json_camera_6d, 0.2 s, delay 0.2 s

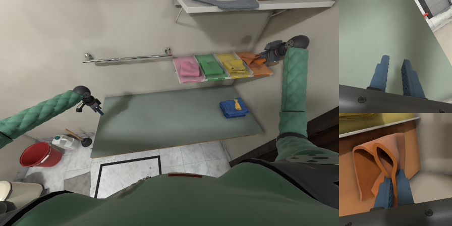R 623 -394 780, -11 -23 97, -10 -96 -24, 7. L -523 -3 860, 6 57 82, -75 -52 41, 22. Base. Head -9 54. Camera 1602, 0 -58 -82
{"right": {"position": [0.623, -0.394, 0.780], "rotation": [-0.989, 0.122, -0.088, -0.097, -0.965, -0.244], "gripper": 0.007}, "left": {"position": [-0.523, -0.003, 0.860], "rotation": [-0.664, 0.634, -0.397, -0.746, -0.522, 0.413], "gripper": 0.022}, "base": [0.000, 0.000, 0.000], "head": [-0.151, 0.949]}

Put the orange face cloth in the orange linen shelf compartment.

{"right": {"position": [0.625, -0.361, 0.793], "rotation": [-0.989, 0.119, -0.089, -0.103, -0.980, -0.172], "gripper": 0.005}, "left": {"position": [-0.523, -0.003, 0.860], "rotation": [-0.663, 0.635, -0.396, -0.746, -0.521, 0.414], "gripper": 0.022}, "base": [0.000, 0.000, 0.000], "head": [-0.152, 0.947]}
